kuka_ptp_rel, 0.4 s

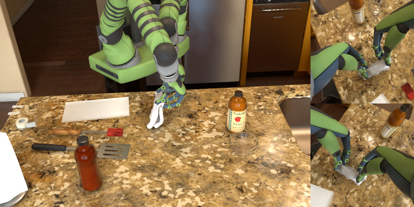R joints -6 35 -33 81 12 71 -66, 578 -412 107, -52 -19 -83, 56 67 -50, 8, tips 15 23 147, 24 45 144, 6 48 144. L joints -56 62 -8 67 -15 55 101, 523 -352 107, -24 -49 -84, -72 -49 50, 6, tips 14 -24 147, 24 -43 145, 6 -46 143. Torso joints 500. Camera 1411 -1212 878, -61 56 -56, 70 71 -6

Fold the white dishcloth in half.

R: PTP_REL {A1 -0.32, A2 6.20, A3 0.56, A4 -3.83, A5 2.81, A6 -1.65, A7 1.21}
R: GRIP(0.0)
L: PTP_REL {A1 3.73, A2 1.17, A3 -0.45, A4 1.80, A5 -0.39, A6 -4.18, A7 -2.71}
L: GRIP(0.3)
SET_torso({t1 -1.1})
